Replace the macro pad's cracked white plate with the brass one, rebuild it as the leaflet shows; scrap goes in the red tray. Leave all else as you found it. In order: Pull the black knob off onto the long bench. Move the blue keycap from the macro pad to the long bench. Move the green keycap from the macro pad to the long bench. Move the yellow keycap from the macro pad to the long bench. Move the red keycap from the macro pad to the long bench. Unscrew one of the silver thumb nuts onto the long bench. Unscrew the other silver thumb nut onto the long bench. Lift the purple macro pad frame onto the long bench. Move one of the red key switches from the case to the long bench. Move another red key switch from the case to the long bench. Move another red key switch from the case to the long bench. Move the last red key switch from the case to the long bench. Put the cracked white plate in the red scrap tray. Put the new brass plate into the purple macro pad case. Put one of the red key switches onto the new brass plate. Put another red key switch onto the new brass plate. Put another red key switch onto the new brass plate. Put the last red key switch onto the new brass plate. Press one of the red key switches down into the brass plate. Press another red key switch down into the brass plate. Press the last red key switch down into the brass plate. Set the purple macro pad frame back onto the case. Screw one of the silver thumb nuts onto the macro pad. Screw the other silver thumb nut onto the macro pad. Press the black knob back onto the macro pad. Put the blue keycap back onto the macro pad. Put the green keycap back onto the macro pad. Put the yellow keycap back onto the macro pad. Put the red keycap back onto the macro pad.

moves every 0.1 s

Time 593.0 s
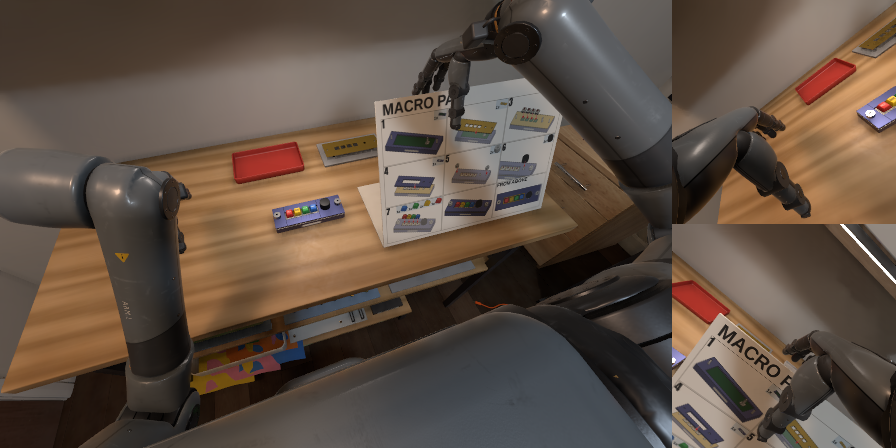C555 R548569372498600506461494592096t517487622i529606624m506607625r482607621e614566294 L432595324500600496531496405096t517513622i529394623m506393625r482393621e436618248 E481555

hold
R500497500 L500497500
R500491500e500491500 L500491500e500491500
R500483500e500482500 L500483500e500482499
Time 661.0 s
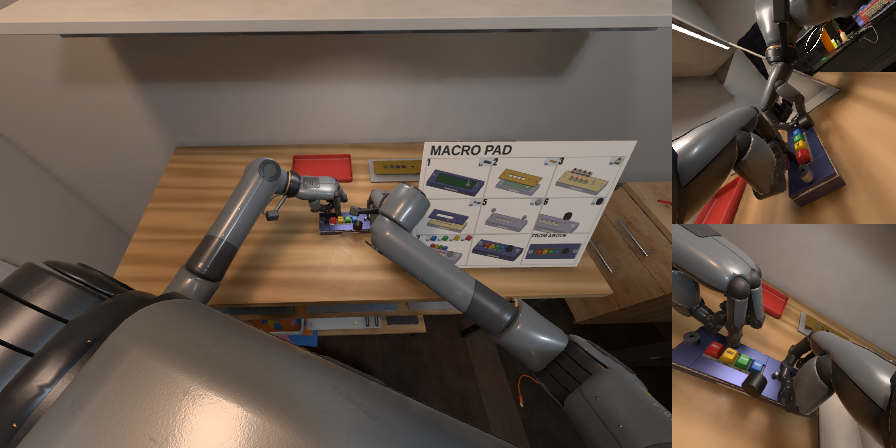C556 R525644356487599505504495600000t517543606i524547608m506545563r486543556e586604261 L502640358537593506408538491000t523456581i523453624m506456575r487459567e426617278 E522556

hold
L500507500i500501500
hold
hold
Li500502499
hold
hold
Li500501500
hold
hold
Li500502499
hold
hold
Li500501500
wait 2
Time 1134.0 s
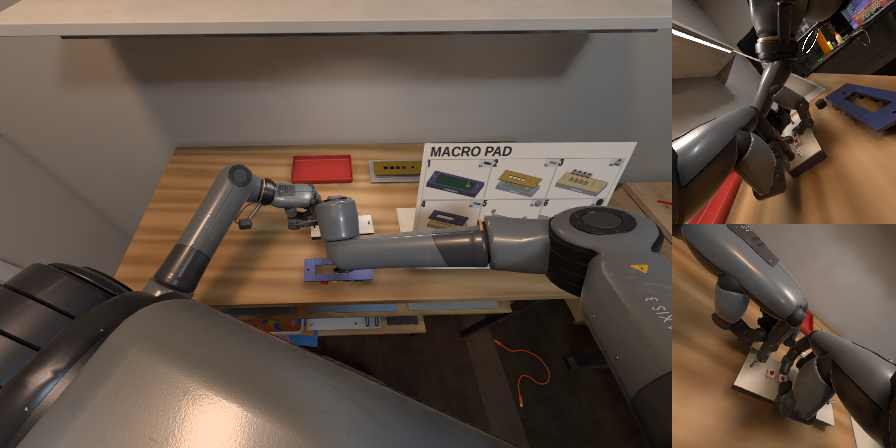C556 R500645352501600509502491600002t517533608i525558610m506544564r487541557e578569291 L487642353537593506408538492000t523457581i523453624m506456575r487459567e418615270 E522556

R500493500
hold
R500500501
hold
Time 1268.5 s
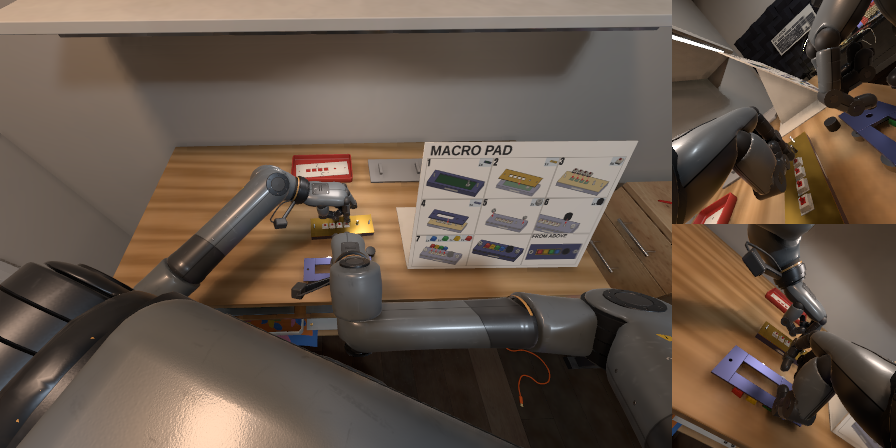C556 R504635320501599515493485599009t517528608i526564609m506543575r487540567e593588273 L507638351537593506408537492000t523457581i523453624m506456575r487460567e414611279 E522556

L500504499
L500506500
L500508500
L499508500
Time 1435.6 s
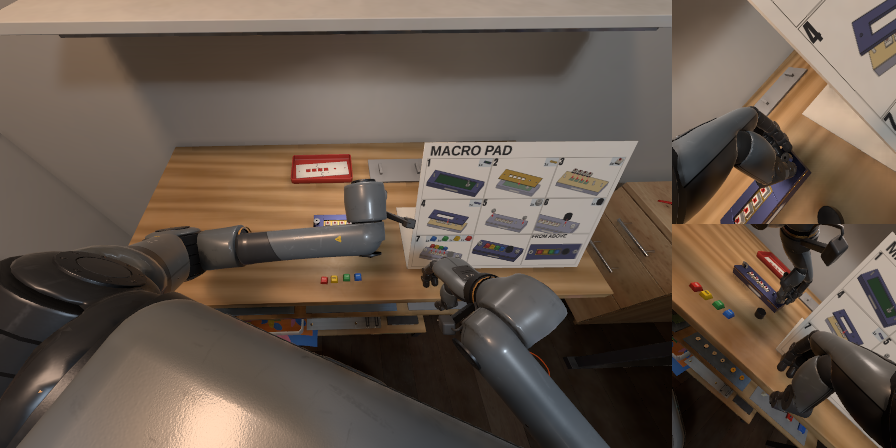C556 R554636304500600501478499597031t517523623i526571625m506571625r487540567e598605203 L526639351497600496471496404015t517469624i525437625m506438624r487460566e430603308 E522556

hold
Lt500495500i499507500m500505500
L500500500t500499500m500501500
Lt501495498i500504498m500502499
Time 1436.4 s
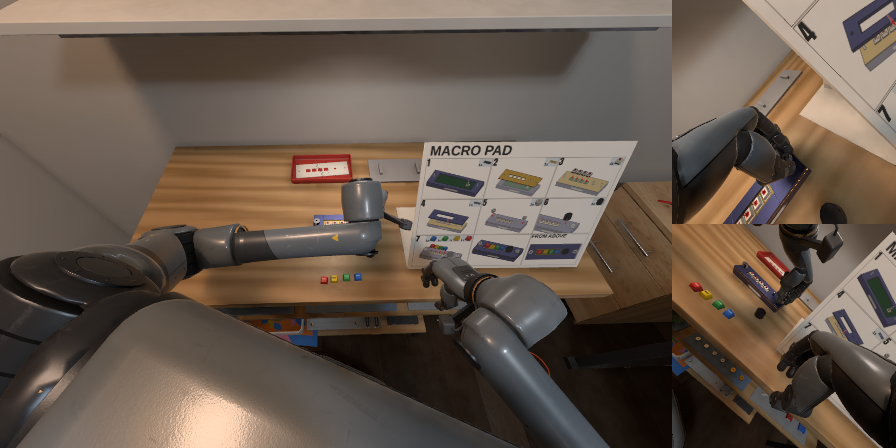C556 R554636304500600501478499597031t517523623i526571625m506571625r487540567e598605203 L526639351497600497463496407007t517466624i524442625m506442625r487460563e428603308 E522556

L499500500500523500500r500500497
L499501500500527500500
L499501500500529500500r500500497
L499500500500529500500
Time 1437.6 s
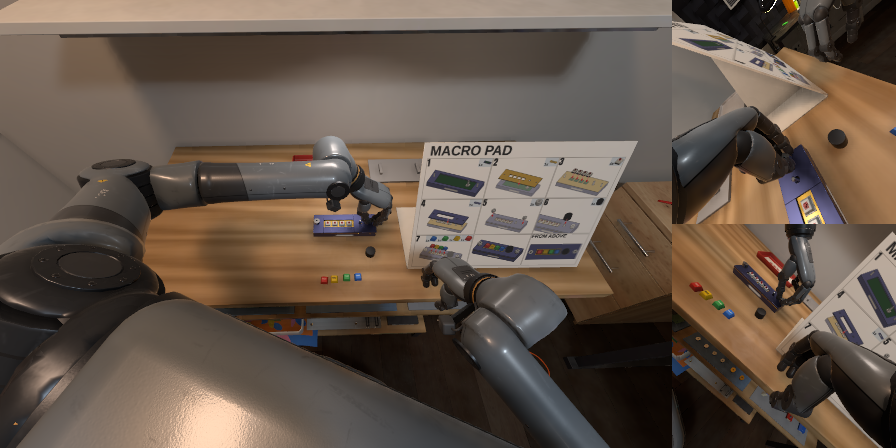C556 R554636304500600501478499597031t517523623i526571625m506571625r487540567e598605203 L524639350496600503400496501004t517464624i524443625m506444624r486457557e417578322 E522556

L500500501500529500500
L500500501500529500500
L500500501499529500500
L500501501499529501500
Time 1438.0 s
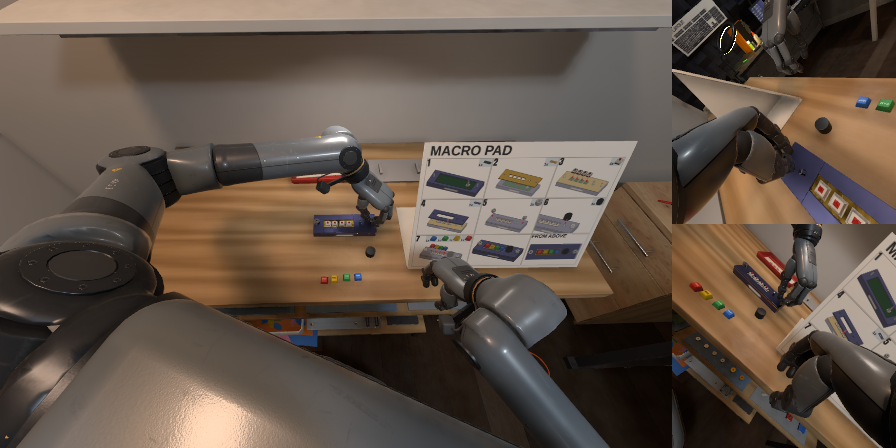C556 R554636304500600501478499597031t517523623i526571625m506571625r487540567e598605203 L523639350498600504409496542004t517464624i524443625m506444624r486457557e424576327 E522556

L500500501500529501500
L500500501500530500500
L500500501500530500500
L500500500500526500500
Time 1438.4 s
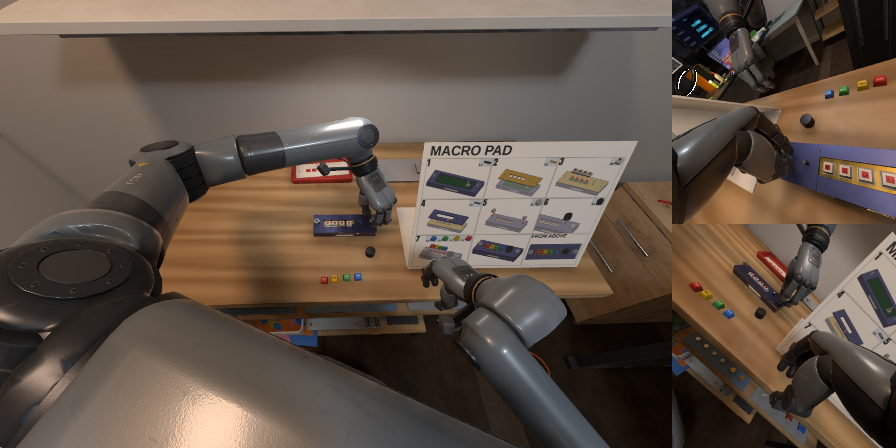C556 R554636304500600501478499597031t517523623i526571625m506571625r487540567e598605203 L522639351500600505439496579004t517464624i524443625m506444625r486457557e434576330 E522556

L500501500500520501500t499493498
L500501500500513501500
hold
hold
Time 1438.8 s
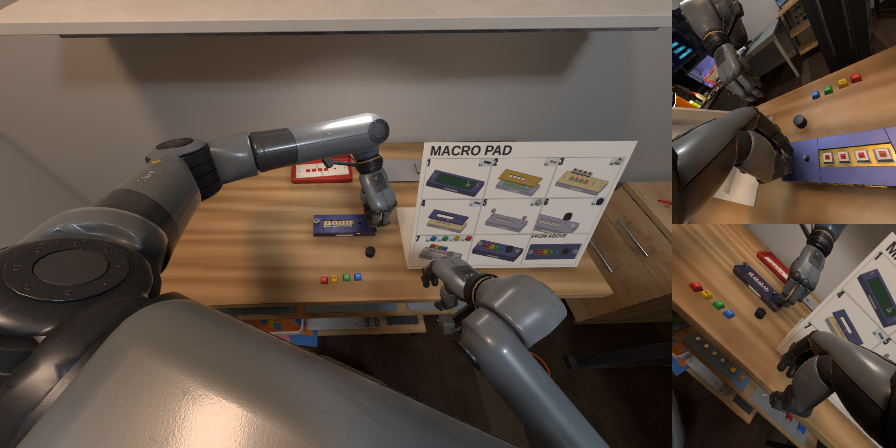C556 R554636304500600501478499597031t517523623i526571625m506571625r487540567e598605203 L522639351500600505452496588004t516464624i524443625m506444625r486457557e439576332 E522556

Lt500495499i500503499
L500500500499499501500t500498500i500501500m500501500
L500499500499493501500t500501500i500499500m500499500
L500498500500483500500t500501500i500498500
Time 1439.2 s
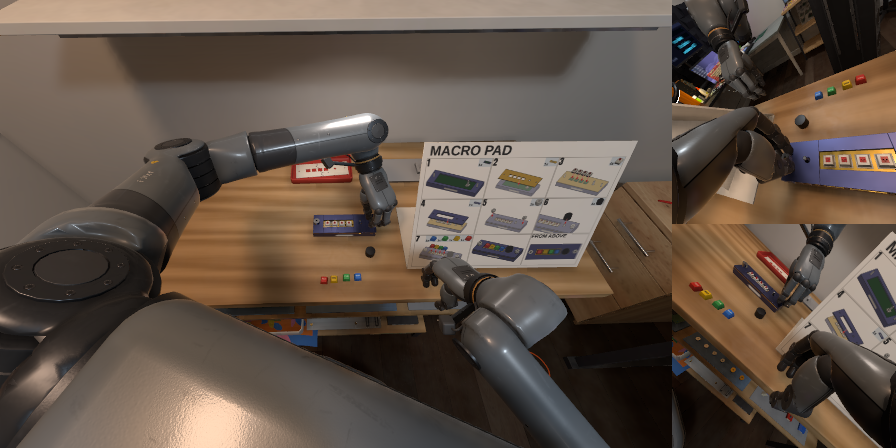C556 R554636303500600501478499597031t517523623i526571625m506571625r487540567e598605203 L522639351499600504446496584006t516465624i524442625m506443625r486457557e438576332 E522556

L500498500501469500500t500502500i500498500m500498500
L500498500500458500500t500502500i500497500m500497500
L500498500500454500500t500504500i500496500m500496500e462496487
L500499500501454500500m500496499
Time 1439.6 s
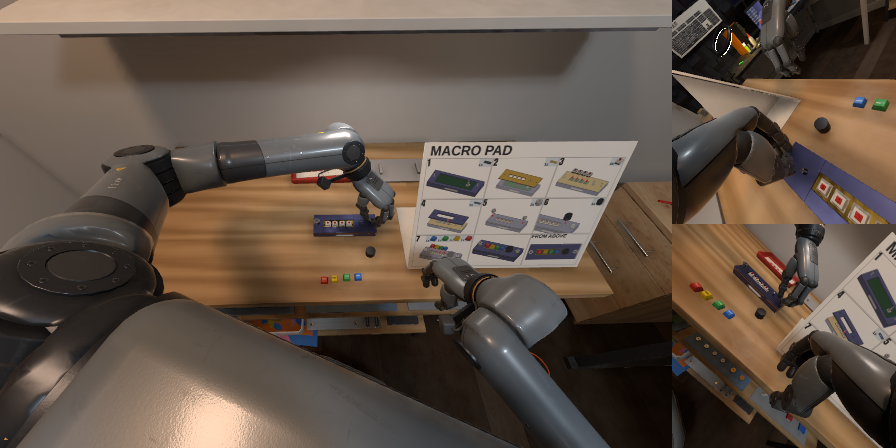C556 R554636304500600501478499597031t517523623i526571625m506571625r487540567e598605203 L523638350496600503408495538013t516468624i525438625m506439625r486457557e425576327 E522556

L500500499501454499500i500497499
L501500498500455499500i500499500m500499500
L501500498500455499500t501500500r500502504
L502500499501455499500i500501500r500501505e494532478
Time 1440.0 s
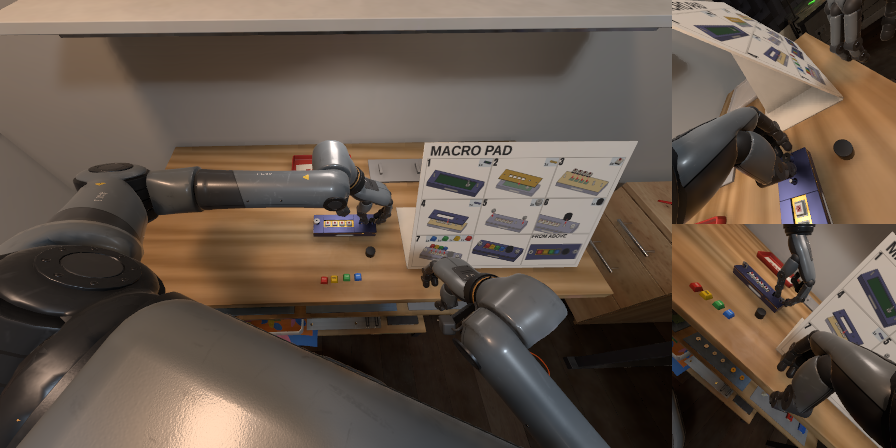C556 R554636304500600501478499597031t517523623i526571625m506571625r487540567e598605203 L525638350495600500404495472016t516470624i525436625m506437625r487458559e416579321 E522556

L502501499501455499500r500501505
L501501500501454500500r500501506
L501502500501454501500
L501502500501456501500r500501504
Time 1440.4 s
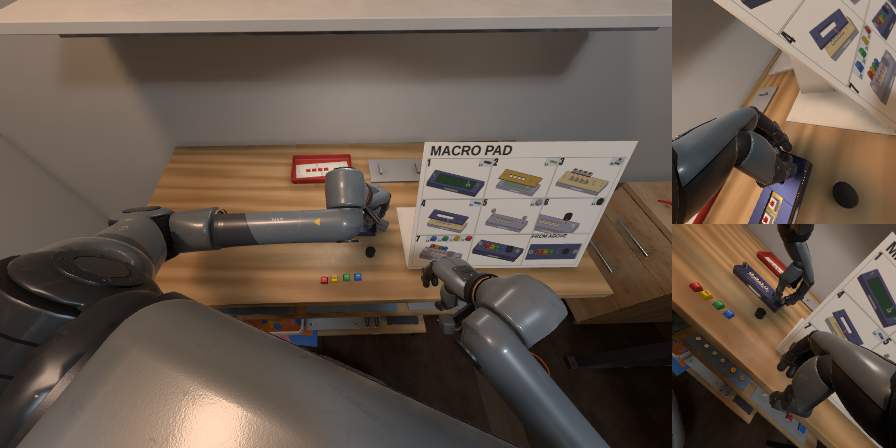C556 R554636304500600501478499597031t517523623i526571625m506571625r487540567e598605203 L526638350497600497442496419016t517470624i525437625m506437625r487460565e420595312 E522556

L501501500501463501500
L500501500501473501500
L500501500501486501500
L500501500500495501500
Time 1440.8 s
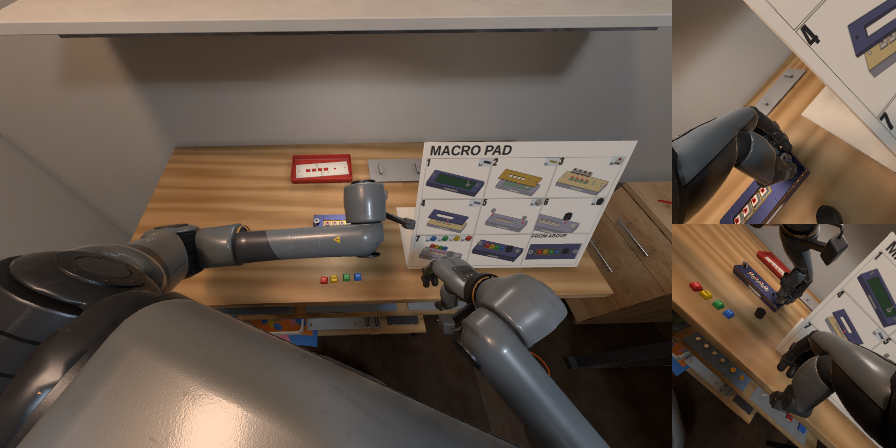C556 R554636304500600501478499597031t517523623i526571625m506571625r487540567e598605203 L526639351498600497471496404016t517470624i525437625m506437625r487460567e429603309 E522556

hold
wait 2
L499500500
L499500501t500496500i500502500m500503500
Lt500494500i500505500m500505500
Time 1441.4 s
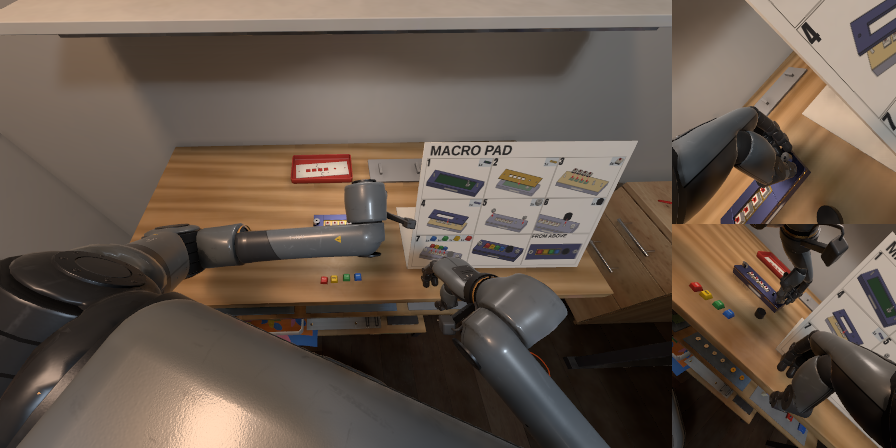C556 R554636304500600501478499597031t517523623i526571625m506571625r487540567e598605203 L526639351497600497472496404015t517469624i525438625m506438625r487460567e429603309 E522556

Lt500494500m500505500
Lt500499500i500505500m500506500
Li500501500m500503500
Lt500493498i500502499m500502499
Lt501489497i500503499m500502498r500500497
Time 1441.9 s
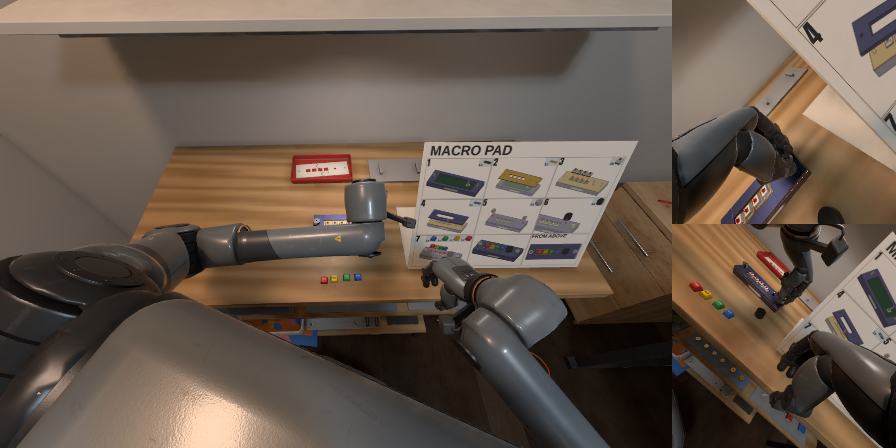C556 R554636303500600501478499597031t517523623i526571625m506571625r487540567e598605203 L526639351497600497472496404009t517467624i525442625m506443625r487460567e429603309 E522556

Lt501491497i500502499m500501498
Lt501492498r500500497
Li500503499m500502499r500500497
L500500501m500503499r500500497
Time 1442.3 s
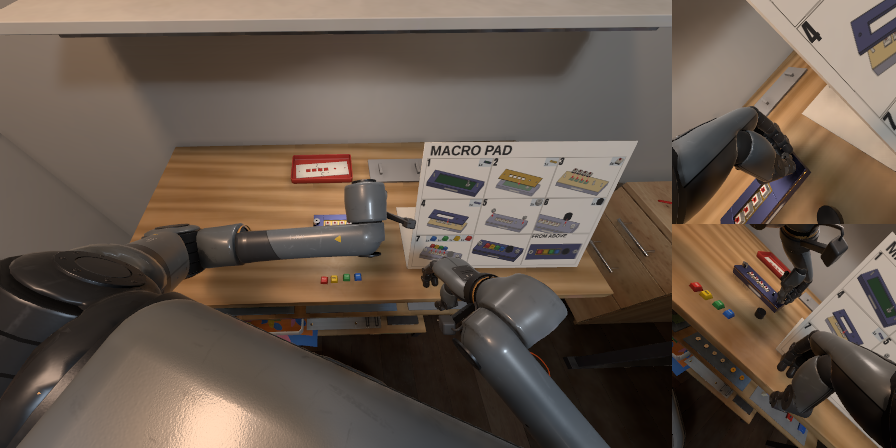C556 R554636304500600501478499597031t517523623i526571625m506571625r487540567e598605203 L526639351497600496471496404008t517466624i525441625m506442624r487460563e429603309 E522556

L500501500
Lr500499498
Lt501492498r500499498
L500501501500501500500i500503499m500502499
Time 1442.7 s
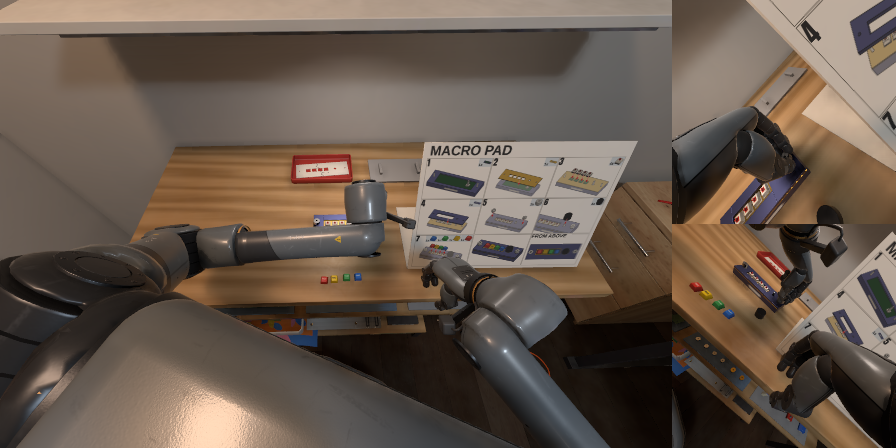C556 R554636304500600501478499597031t517523623i526571625m506571625r487540567e598605203 L526639351497600497471496404005t517464624i524442624m506443624r487459560e429603309 E522556

L500501501500506500500t501492498m500503499r500499498
L500500500500512500500
L499500500500520500500m500502499r500499498
L499501500500526500500
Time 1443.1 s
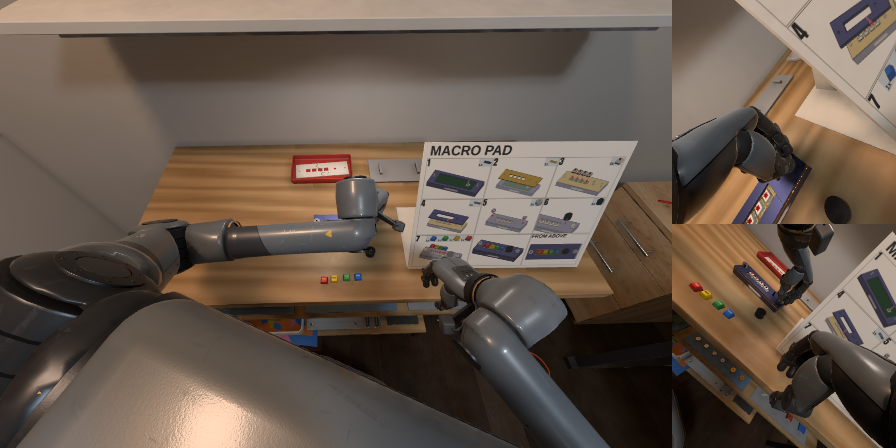C556 R554636304500600501478499597031t517523623i526571625m506571625r487540567e598605203 L526639351496600497455496411004t517463624i524442624m506443624r487458558e425600310 E522556

L499501500500529500500
L499500501500529500500
L500500501500529500500
L500500500500529500500
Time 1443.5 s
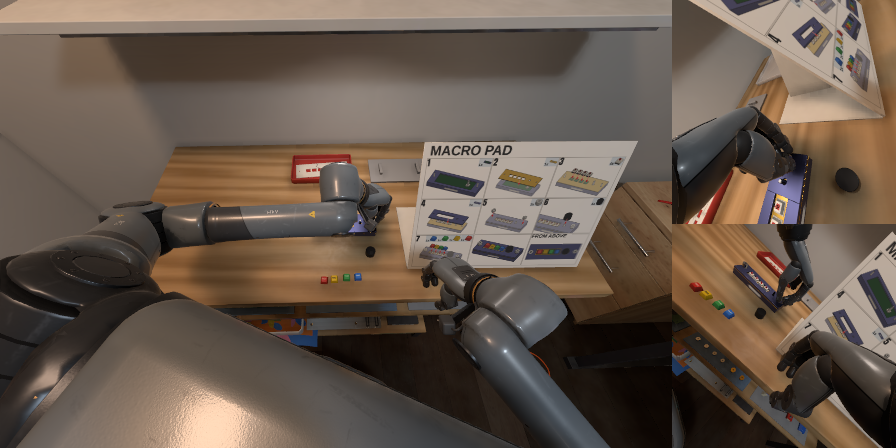C556 R554636304500600501478499597031t517523623i526571625m506571625r487540567e598605203 L525639350495600499423496437004t518463624i524442624m506443624r486458557e418592313 E522556

L499501500500529500500
L499501500499529499500t499493498i500504499
L499500501499529500500
L500500501500529500500
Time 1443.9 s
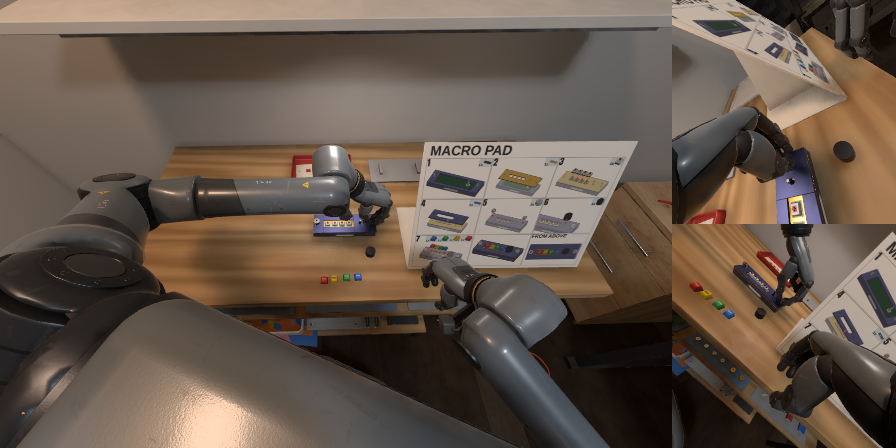C556 R554636304500600501478499597031t517523623i526571625m506571625r487540567e598605203 L524639350495600501402495480004t517463624i524442625m506443624r486458557e415582319 E522556

L500501501500529500500
L500500501500529500500
L499500501499529500500
L499501500499529500500
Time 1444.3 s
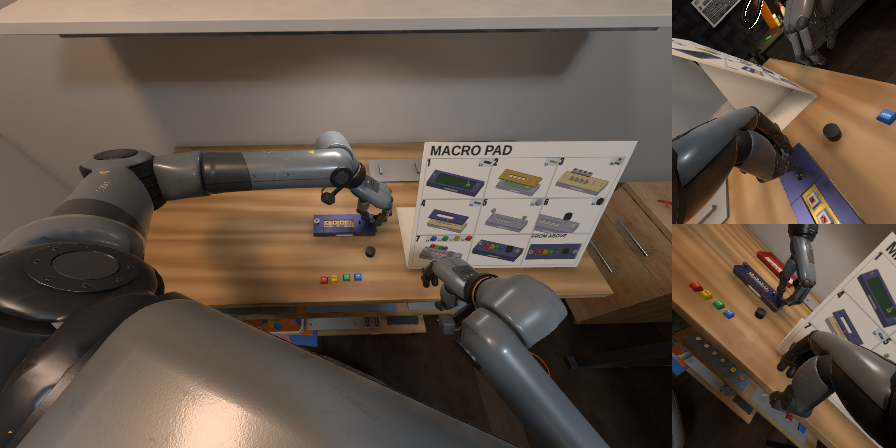C556 R554636304500600501478499597031t517523623i526571625m506571625r487540567e598605203 L523639350496600503403496522004t517463624i524442625m506443624r486458557e419575325 E522556

L500500500500529500500
L500500500500529500500
L500501500500529500500
L500501500500529501500
